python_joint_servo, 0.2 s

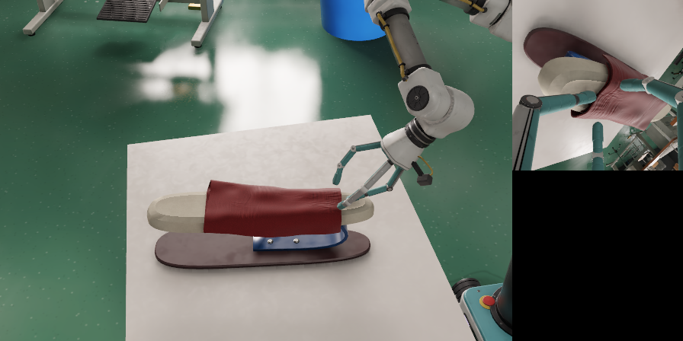R joints 121 17 -111 120 -112 81 -70, 527 -8 164, 62 -11 -78, 78 -5 62, 47, tips 0 -9 199, 35 20 199, -35 20 199. Torso joints 279. Base. Camera 824 988 1142, -8 -75 -66, -99 14 -5
arm.servo_j([2.113, 0.298, -1.940, 2.091, -1.951, 1.420, -1.217])
arm.gripper.move(0.047)
arm.move_thumb(0.000, -0.009, 0.199)
arm.move_index(0.035, 0.020, 0.199)
arm.move_middle(-0.035, 0.020, 0.199)
torso.move(0.279)
base.move(0.000, 0.000, 0.000)

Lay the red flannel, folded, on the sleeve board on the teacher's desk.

arm.servo_j([2.112, 0.141, -1.953, 1.963, -1.870, 1.522, -1.287])
arm.move_thumb(0.000, -0.008, 0.199)
